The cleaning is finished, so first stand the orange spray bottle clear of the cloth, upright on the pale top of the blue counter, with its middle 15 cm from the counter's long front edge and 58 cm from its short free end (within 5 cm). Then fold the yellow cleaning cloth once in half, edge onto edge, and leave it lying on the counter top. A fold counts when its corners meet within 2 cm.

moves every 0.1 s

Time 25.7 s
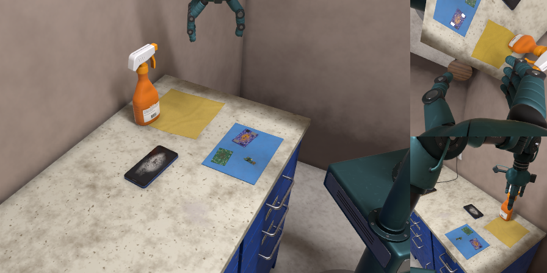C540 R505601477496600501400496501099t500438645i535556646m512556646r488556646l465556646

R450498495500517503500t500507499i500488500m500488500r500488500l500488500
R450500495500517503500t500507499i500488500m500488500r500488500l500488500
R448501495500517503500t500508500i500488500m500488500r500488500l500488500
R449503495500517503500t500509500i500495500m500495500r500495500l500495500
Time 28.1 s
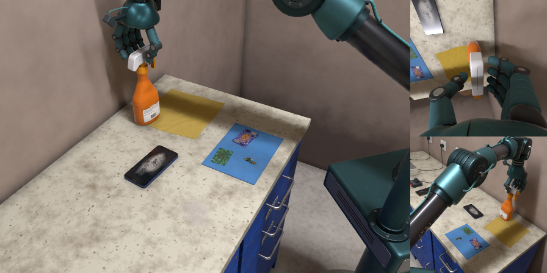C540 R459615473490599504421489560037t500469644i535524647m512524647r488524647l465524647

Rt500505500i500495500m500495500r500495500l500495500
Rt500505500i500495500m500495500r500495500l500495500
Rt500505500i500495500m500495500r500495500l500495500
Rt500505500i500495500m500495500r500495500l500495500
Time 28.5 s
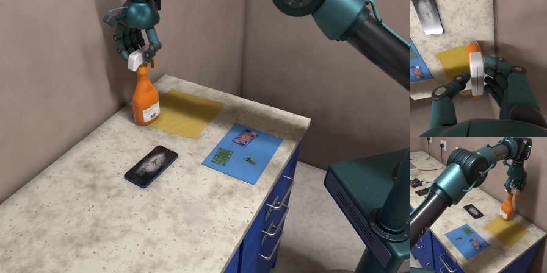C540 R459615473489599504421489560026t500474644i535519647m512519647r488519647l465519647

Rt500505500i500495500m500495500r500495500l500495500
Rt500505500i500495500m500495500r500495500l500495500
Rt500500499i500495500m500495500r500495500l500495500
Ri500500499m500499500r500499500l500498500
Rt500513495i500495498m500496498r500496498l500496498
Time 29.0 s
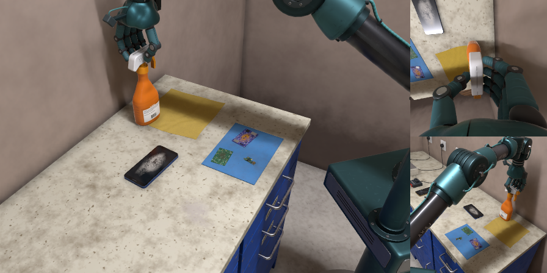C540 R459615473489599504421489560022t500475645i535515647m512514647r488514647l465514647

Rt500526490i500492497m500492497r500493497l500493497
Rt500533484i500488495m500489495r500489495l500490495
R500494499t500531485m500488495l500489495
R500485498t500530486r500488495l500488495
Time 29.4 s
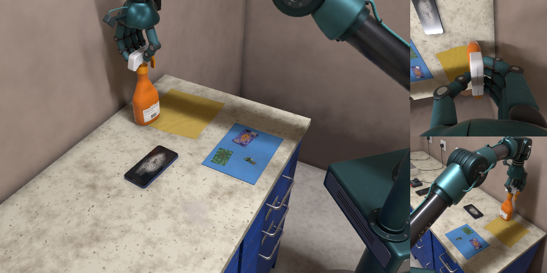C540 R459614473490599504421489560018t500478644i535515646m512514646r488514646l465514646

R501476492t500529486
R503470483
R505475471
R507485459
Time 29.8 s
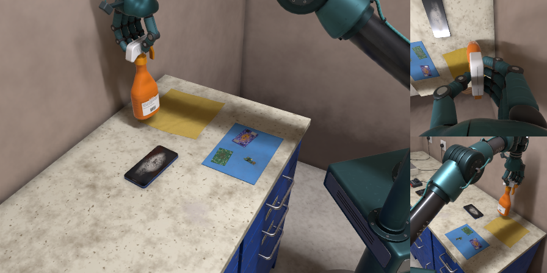C540 R460604466489599504421489560018t500478644i535515646m512514646r488514646l465514646

R507494451
R508497447
R508498446
R508498446
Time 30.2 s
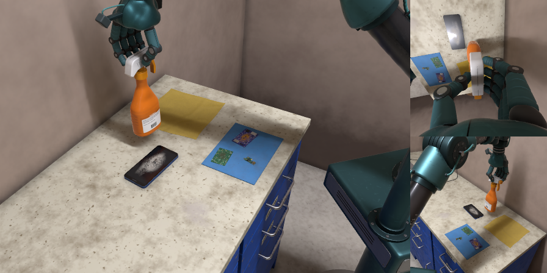C540 R463604444489599504421489560018t500478644i535515646m512514646r488514646l465514646

R508498446
R508498447
R508497446
R508498446
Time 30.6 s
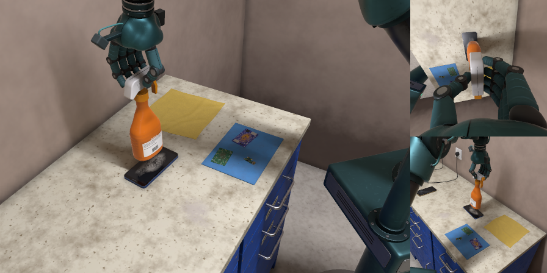C540 R467603421489599504421489560018t500478644i535515646m512514646r488514646l465514646

R508498447
R508498447
R508498446
R507498446
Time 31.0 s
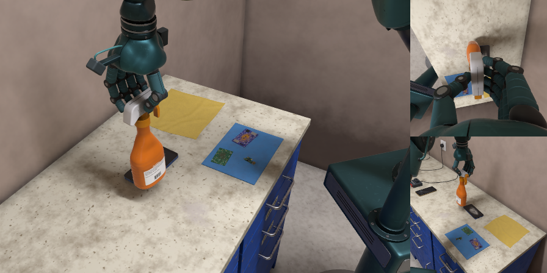C540 R470603398489599504421489560018t500478644i535515646m512514646r488514646l465514646

R507498446
R508498448
R507500456
R506503463
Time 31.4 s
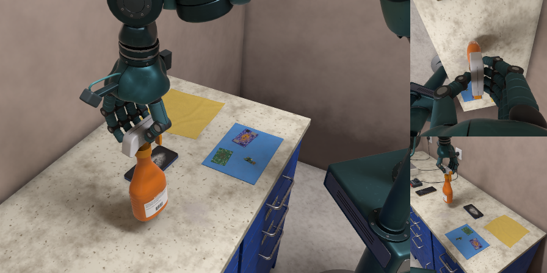C540 R473603376489599504421489560018t500478644i535515646m512514646r488514646l465514646

R504509473
R503514479
R502516486
R501516492
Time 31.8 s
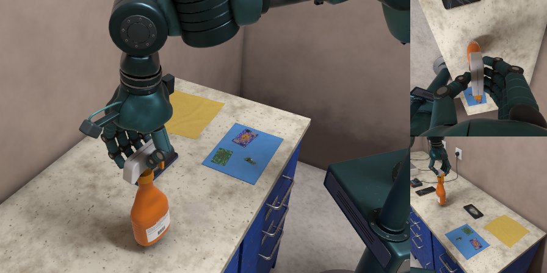C540 R475609367490599504421489560018t500478644i535515646m512514646r488514646l465514646

R501511497
R500504499
hold
hold
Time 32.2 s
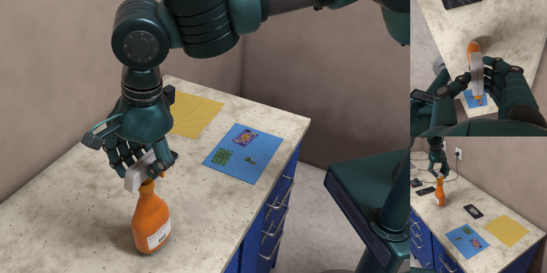C540 R475613366490599504421489560018t500478644i535515646m512514646r488514646l465514646

hold
R500501500
R500503500
R500505500
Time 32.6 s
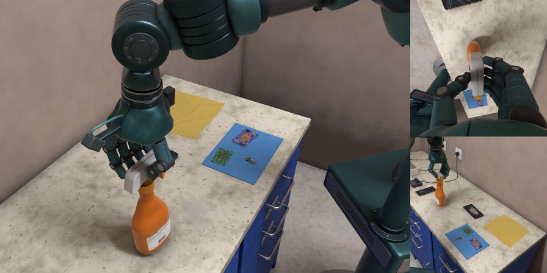C540 R475614366490599504421489560018t500478644i535515646m512514646r488514646l465514646

R500504500
hold
hold
R501499500
R501501500
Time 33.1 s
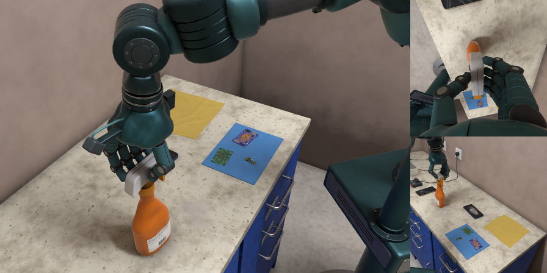C540 R475615366490599504421489560018t500478644i535515646m512514646r488514646l465514646

R500503500
R500505500
R500498500
hold
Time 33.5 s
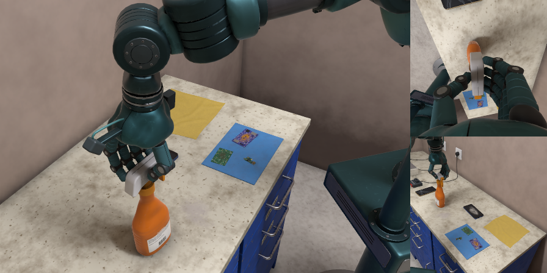C540 R475615366490599504421489560018t500478643i535515646m512514646r488514646l465514646

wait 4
R500500500t500515495i500494498m500493498r500494498l500494498
Rt500501500i500499500m500499500r500499500l500499500
Rt500499500i500501500m500501500r500501500l500501500
hold
Rt500500499i500501500m500501500r500501500l500501500
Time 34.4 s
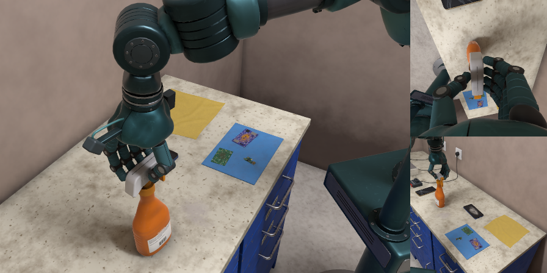C540 R475615366490599504421489560022t500475644i535516647m512516647r488516647l465516647

Ri500501500m500501500r500501500l500501500
Rt500496500i500505500m500505500r500505500l500505500
Rt500492500i500510500m500511500r500511500l500511500
Rt500490500
Rt500493501
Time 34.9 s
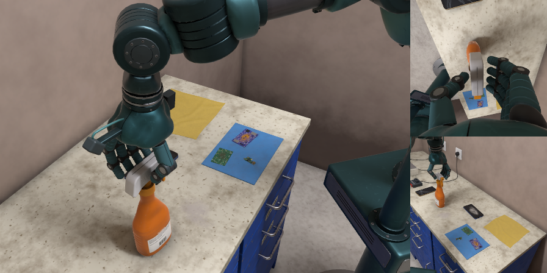C540 R475615366490599504421489560037t500469644i535525647m512525647r488525647l465525647

Rt500498501i500503500
hold
Rt500503500
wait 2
R500490500t500503500i500496500m500496500r500496500l500496500
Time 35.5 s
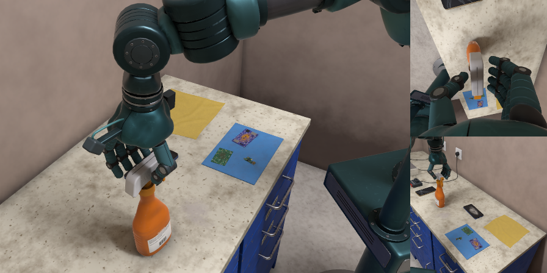C540 R475615366490599504421489560039t500470644i535527647m512527647r488527647l465527647

R500480501t500505500i500495500m500494500r500495500l500495500
R500472506500499500500t500505500r500495500
R500473513500496500500t500505500
R500481525500490499500t500506498i500498499m500498499r500498499l500498499
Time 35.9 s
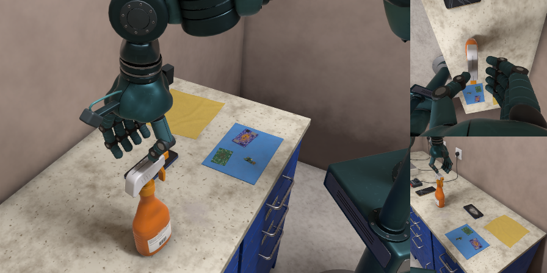C540 R475604370489599504418489557029t500474644i535522647m512522647r488522647l465522647

R500493535501484499500t500501500i500499500m500500499r500499500l500499500
R499501542501481499500t500502500i500499500m500499500r500499500
R499504545501481499500t500506499i500497500m500498500r500497500l500498500
R499510550501482498500t500500501i500501500m500500501r500501500l500500501
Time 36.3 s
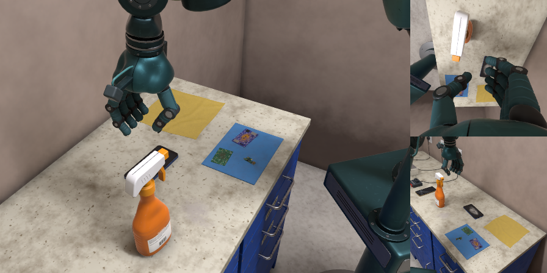C540 R474604388490599502406490533024t500477644i535520646m512520646r488520646l465521646

R500514549501482499500i500501500m500501500r500501500l500501500
R499515541500481499500l500501500
R500514530500481499500t500499500
R499517527501481499500
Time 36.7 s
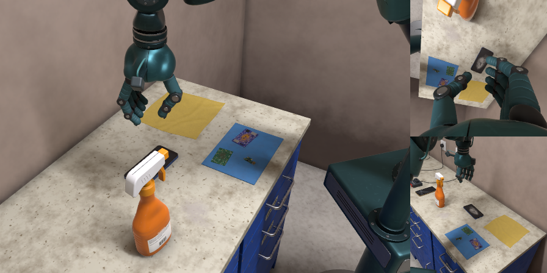C540 R474611404492600500400492505027t500476645i535521646m512521646r488522646l465521647

R499521529501481499500
R500524531501481498500
R500525532501481499500
R499525532501482499500
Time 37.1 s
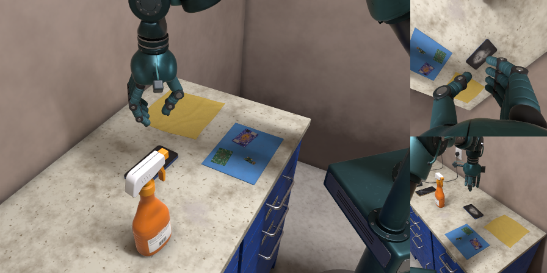C540 R474621417493600499403493477027t500476644i535522647m512522646r488522646l465521647

R499526532501482499500
R499526533501481499500
R500525533501481499500
R500526532501481499500
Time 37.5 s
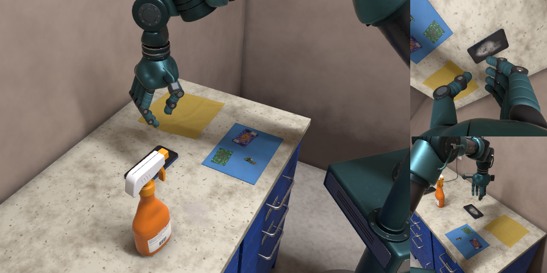C540 R474632431496600499413496451027t500476644i535522647m512522646r488522646l465521647

R499526532501481499500
R499526533501481499500
R499525533501481499500
R500525532501481499500
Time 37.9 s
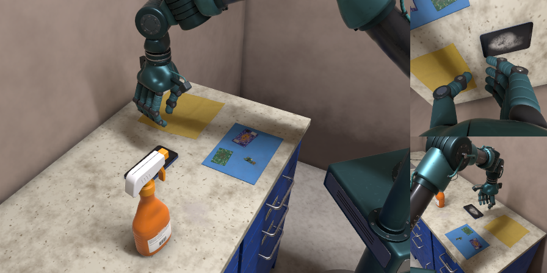C540 R474643445498600499431498428027t500476644i535522647m512522646r488522646l465521647

R500526532501482499500
R499524530501483499500
R499521526501485499500
R500516520501488499500
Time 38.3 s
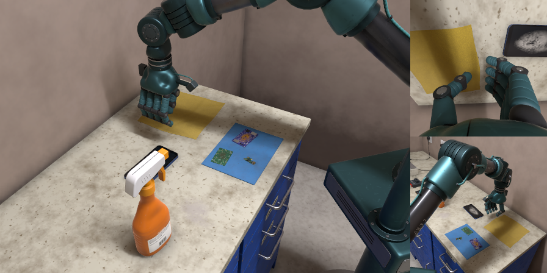C540 R474653457500600499450499414027t500476644i535522647m512522646r488522646l465521647

R500510513501492500500
R500505506
R500502502500499500500
hold
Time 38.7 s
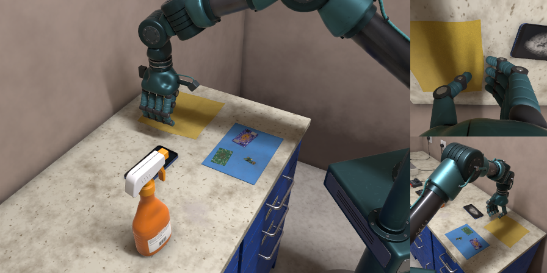C540 R473655460500600500454500411027t500476644i535522647m512522646r488522646l465521647

hold
R500501500
R501510502
R503519505
R503523506
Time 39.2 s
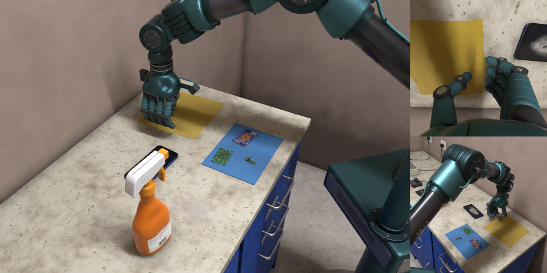C540 R474659461500600500454500411027t500476644i535522647m512522646r488522646l465521647

R502520505
R501513502
R501507501
R500505500
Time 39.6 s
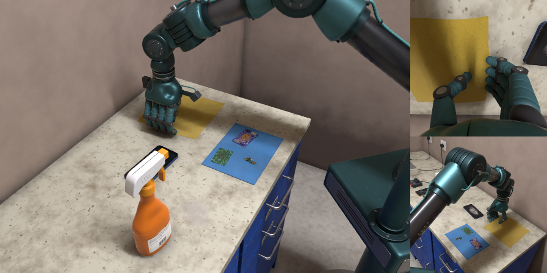C540 R475664462500600500454500411027t500477644i535522646m512522646r488522646l465521646

hold
R501504500
R501503500
Rt500499501
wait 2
Rt500502500i500497500m500497500r500497500l500497500
Rt500504500i500496500m500496500r500496500l500496500
Ri500496500m500496500r500496500l500495500
R500504499t500504500i500496500m500496500r500496500l500495500
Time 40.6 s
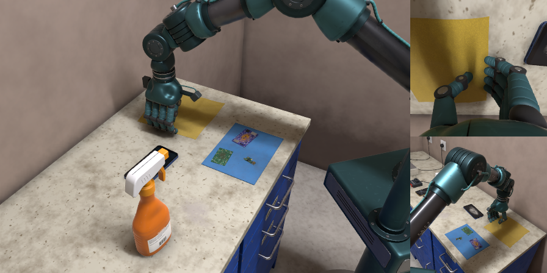C540 R475664462500600500454500411021t500479644i535518646m512518646r488518646l465518646

Rt500504500i500496500m500496500r500496500l500496500
Rt500504500i500496500m500496500r500496500l500496500
Ri500496500m500496500r500496500l500496500
R500503500t500504500i500496500m500496500r500496500l500496500
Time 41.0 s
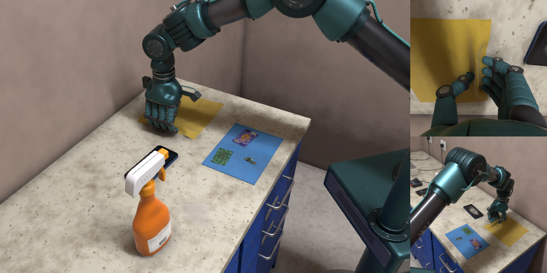C540 R474664462500600500454500411013t500482644i535514646m512514646r488514646l465513646

Ri500496500m500496500r500496500l500496500
Rt500503500i500496500m500496500r500496500l500496500
R501504500t500503500i500496500m500496500r500496500l500496500
Ri500496500m500496500r500496500l500496500
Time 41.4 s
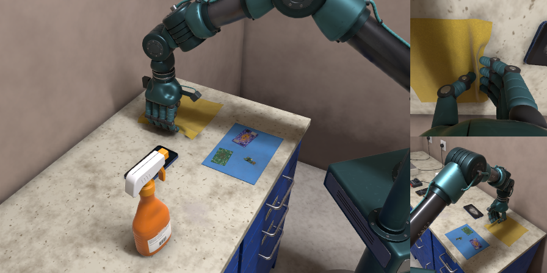C540 R474664462500600500454500411005t500485643i535509646m512509646r488509646l465508646

Rt500503501i500496501m500496501r500496501l500496501
Rt500503501i500496501m500496501r500496501l500496501
Ri500496500m500496500r500496500l500496500
R501504500t500504500i500495500m500495500r500495500l500495500
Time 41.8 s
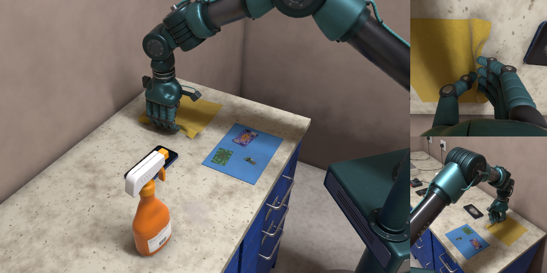C540 R475664462500600500454500411000t500488644i535504646m512505647r488505647l465504647

Rt500504500i500495500m500495500r500495500l500496500
R500503499t500504500
Rt500501500i500500499m500499500r500499500l500499500
Rt500505498i500499499m500498499r500497499l500498499
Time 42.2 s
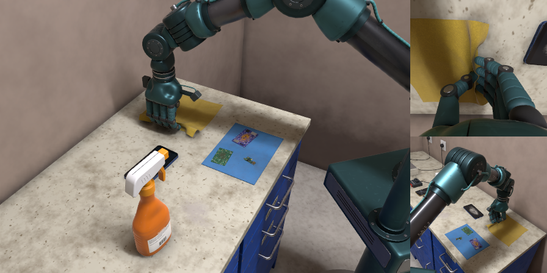C540 R474664462500600500454500411000t500489645i535501646m512503647r488502647l465501647

Rt500508496i500498499m500496498r500496498l500497498
Rt500509496
hold
Rt500508497
Rl500499500
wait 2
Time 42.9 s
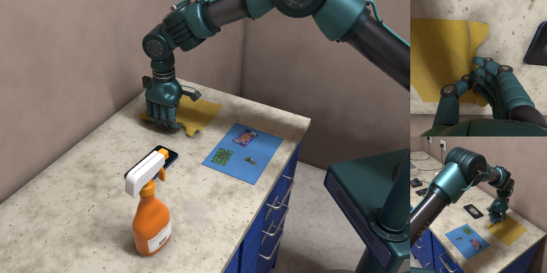C540 R474664462500600500454500411000t500489644i535499645m512503647r488502647l465498645

R501497501
R502490503
R503485506
R505484509
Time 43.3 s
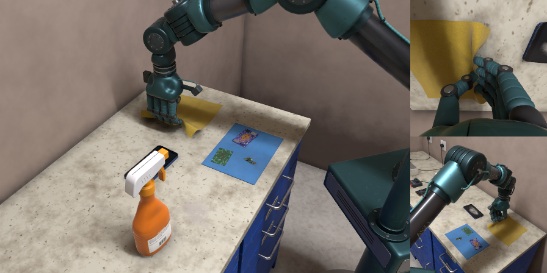C540 R476660464500600500454500411000t500489644i535499645m512503647r488502647l465497645

R506486512
R507490515
R509494518
R510495519
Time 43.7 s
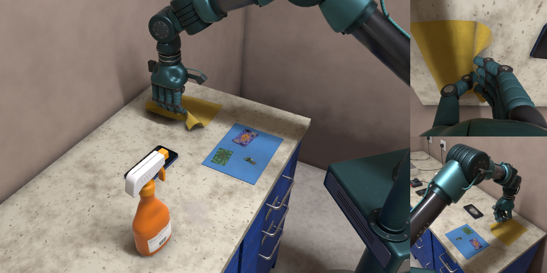C540 R479656471500600500454500411000t500489644i535499645m512503647r488502647l465497645

R509497517
R507498513
R504499508
hold
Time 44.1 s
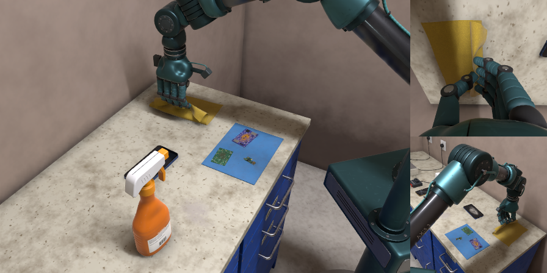C540 R481655475500600500454499411000t500489644i535499645m512503647r488502647l465497645

hold
hold
hold
hold
R503503505
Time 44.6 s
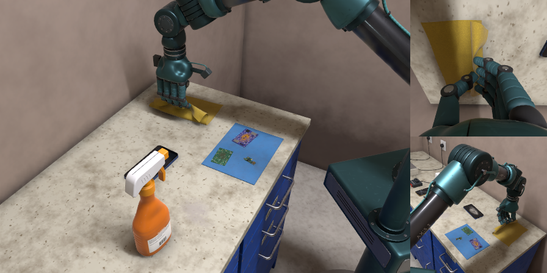C540 R481655475500600500454500411000t500489644i535499645m512503647r488502647l465497645

R506505511
R508507515
R508507516
R507507515
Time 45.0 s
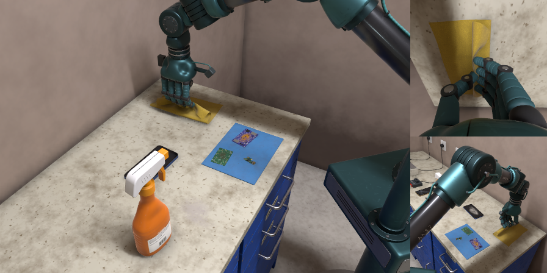C540 R484658481500600500454500411000t500489644i535499645m512503647r488502647l465497645

R507507514
R507508513
R506508513
R505507511
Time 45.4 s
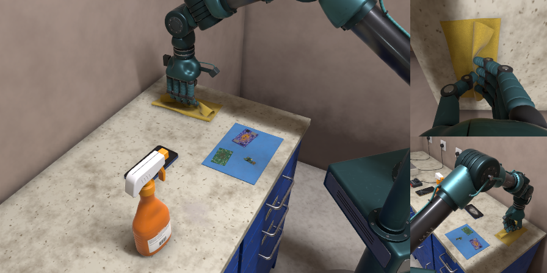C540 R487661487500600500454500411000t500489644i535499645m512503647r488502647l465497645

R505506509
R503504505
R501501502
hold
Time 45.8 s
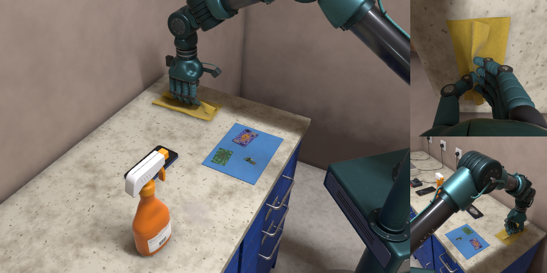C540 R488663489500600500454500411000t500489644i535499645m512503647r488502647l465497645

hold
hold
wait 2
Rt500505498i500503501m500499499r500499499l500503501
Rt500496499i500512501m500508500r500509500l500513502
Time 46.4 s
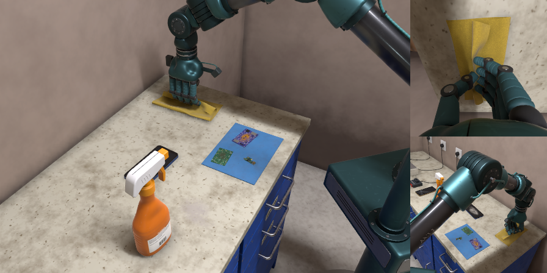C540 R488662489500600500454500411000t500490644i535500646m512503647r488503647l465498645

Rt500487500i500520501m500516500r500512499l500523502
Rt500484500i500517500m500514499r500518499l500519500
Ri500515501m500515500r500515500l500514500
Ri500510500m500510500r500511500l500510500
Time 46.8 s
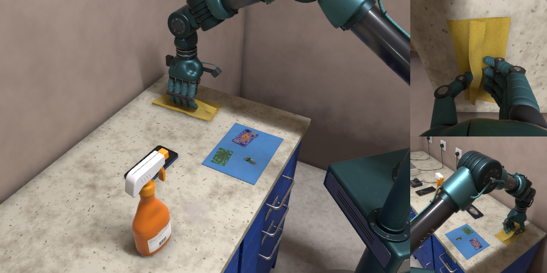C540 R488662489500600500454500411024t500477644i535519647m512519646r488520646l465519646

hold
Rr500503500l500504500
hold
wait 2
R503501504
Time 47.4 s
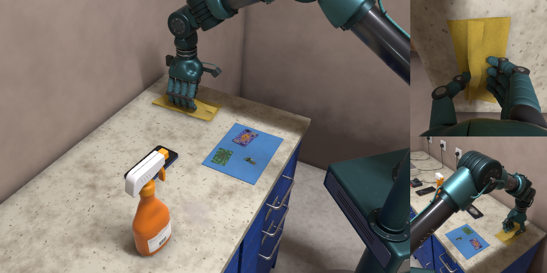C540 R488662489500600500454500411032t500474644i535524646m512524647r488524646l465524647

R506502509
R508502511
R508501510
R509500510
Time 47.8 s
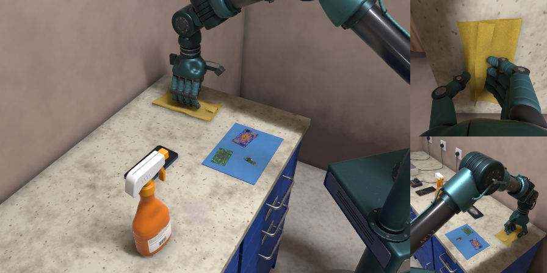C540 R491663493500600500454500411032t500474644i535524646m512524647r488524646l465524647

R511500510
R511500509
R511500509
R511500509
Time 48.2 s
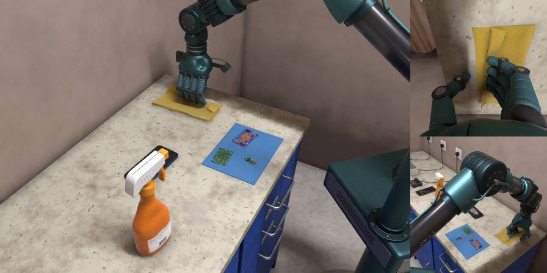C540 R496663497500600500454500411032t500474644i535524646m512524647r488524646l465524647

R511500509
R510500509
R508500508
R505500505
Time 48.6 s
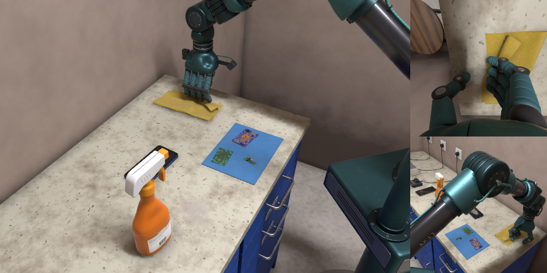C540 R500663501500600500454500411032t500474644i535524646m512524647r488524646l465524647

R502500501
hold
hold
hold
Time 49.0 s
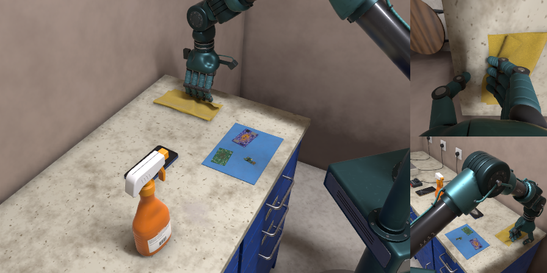C540 R501663501500600500454500411032t500474644i535524646m512524647r488524646l465524647

hold
R500498500
R502492499
R504485497
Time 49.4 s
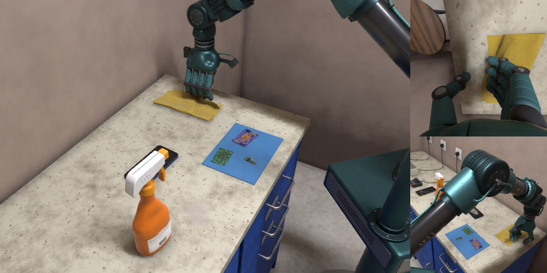C540 R501661501500600500454500411032t500474644i535524646m512524647r488524646l465524647

R508483489
R511485479
R514491471
R516497468
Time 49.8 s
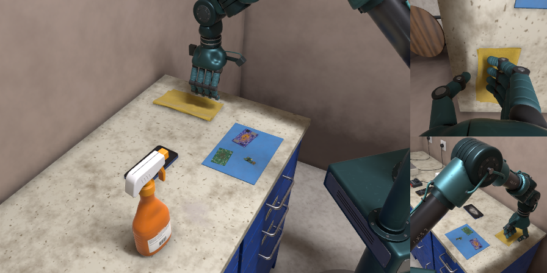C540 R506656491500600500454500411032t500474644i535524646m512524647r488524646l465524647

R516499466
R515500468
R512500475
R508500483
